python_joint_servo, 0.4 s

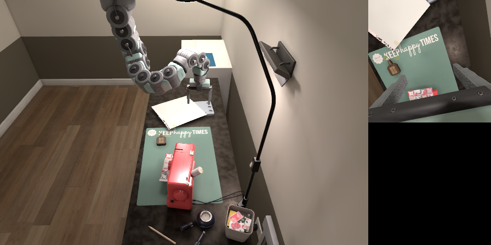R joints -2 5 33 33 84 -39 -38, 485 7 302, 0 0 -100, 100 -9 0, 110. Torso joints 592. Base. Camera 393 -1165 1148, 0 76 -65, 100 -1 0
arm.servo_j([-0.041, 0.095, 0.576, 0.578, 1.459, -0.686, -0.664])
arm.gripper.move(0.110)
torso.move(0.592)
base.move(0.000, 0.000, 0.000)

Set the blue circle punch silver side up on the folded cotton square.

base.move(0.000, -0.132, 0.000)
